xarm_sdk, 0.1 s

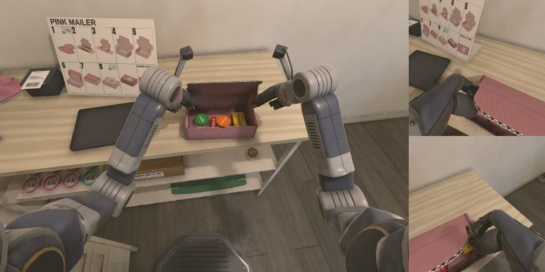R 555 -178 141, 19 58 -79, 72 -63 -29, 8, tips 21 36 124, 27 67 129, 5 50 121, -10 43 56, -22 42 51. L 543 45 142, 22 -56 -80, -67 -68 30, 2, tips 26 -40 123, 21 -68 128, 5 -46 120, -10 -43 56, -22 -42 51. Base. Head 0 55. Camera 103 -1 595, 57 0 -82, 0 -100 0
right.set_servo_cartesian([554.6, -177.6, 140.9, -160.0, -32.6, 37.9])
right.set_gripper_position(68)
right.move_thumb(20.9, 35.7, 124.0)
right.move_index(27.2, 66.7, 128.7)
right.move_middle(5.2, 50.3, 120.9)
right.move_ring(-10.0, 43.1, 55.9)
right.move_little(-22.0, 42.0, 50.6)
left.set_servo_cartesian([543.4, 44.9, 141.7, 159.6, -31.9, -33.4])
left.set_gripper_position(14)
left.move_thumb(26.0, -40.3, 122.6)
left.move_index(20.9, -67.9, 128.4)
left.move_middle(5.5, -45.9, 119.7)
left.move_ring(-10.0, -43.1, 55.7)
left.move_little(-22.0, -42.0, 50.8)
base.move(0.0, 0.0, 0.0)
head.move(0.1, 55.3)

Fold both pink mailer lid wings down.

right.set_servo_cartesian([543.8, -167.8, 115.1, -159.6, -35.9, 41.0])
right.set_gripper_position(0)
right.move_thumb(19.1, 61.1, 113.0)
right.move_index(20.5, 39.0, 119.3)
right.move_middle(5.2, 46.4, 118.9)
right.move_ring(-10.2, 42.5, 55.7)
right.move_little(-21.5, 41.6, 50.9)
left.set_servo_cartesian([533.6, 36.9, 117.3, 159.5, -35.5, -35.9])
left.set_gripper_position(0)
left.move_thumb(19.9, -62.0, 113.0)
left.move_index(20.5, -39.3, 118.5)
left.move_middle(5.5, -45.6, 119.5)
left.move_ring(-10.2, -43.3, 55.6)
left.move_little(-21.7, -42.0, 50.7)
